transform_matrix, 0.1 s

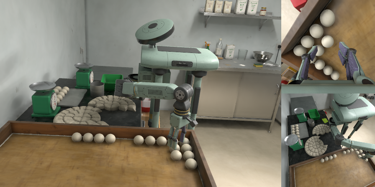R 23 552 108, 0 0 -100, 71 71 0, 64. Base. Camera 216 1521 717, -1 -93 -36, -100 -1 6
matrix: -0.708 0.706 -0.001 0.023 0.706 0.708 -0.002 0.552 -0.001 -0.002 -1.000 0.108; gripper: 0.064
base: 0.000 0.000 0.000

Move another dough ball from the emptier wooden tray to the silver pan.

matrix: -0.708 0.706 -0.001 0.024 0.706 0.708 -0.003 0.552 -0.001 -0.002 -1.000 0.085
